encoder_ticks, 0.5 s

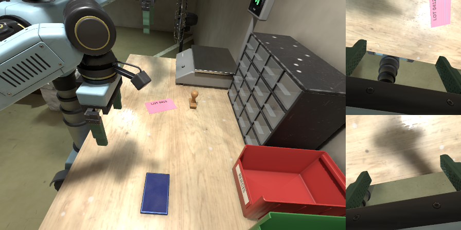R joints 92 74 -66 101 -84 115 -151, 386 -438 185, 0 0 -100, 0 -100 0, 110. L joints 115 5 -80 72 -69 108 -107, 421 -19 287, 0 0 -100, 0 -100 0, 110. Torso joints 230. Camera 517 -721 484, 4 73 -68, 100 3 9
3093,2885,1297,3195,1089,3358,326,110,3359,2107,1136,2866,1266,3280,825,110,230

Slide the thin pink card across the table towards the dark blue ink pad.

3082,2862,1296,3214,1103,3327,399,50,3398,2172,1081,2938,1323,3242,821,110,230
